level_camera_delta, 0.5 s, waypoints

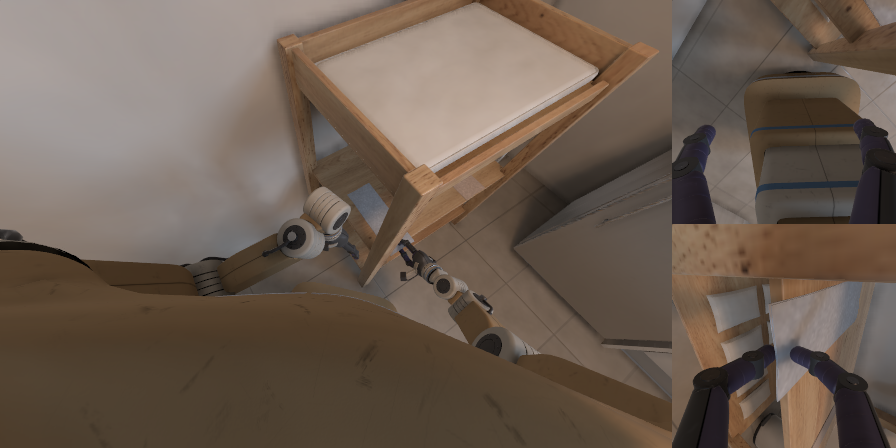R 236 774 262, -32 62 71, -26 -78 57, 12, tips 0 -15 146, 0 13 147. L -17 600 195, 0 100 0, 98 0 -22, 126, tips 0 75 146, 0 -74 147. Head 13 65. Camera 1262, 0 91 42, 100 0 0

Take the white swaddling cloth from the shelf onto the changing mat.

R501497499500500500488t500509500i500490500 L500500500500500500500
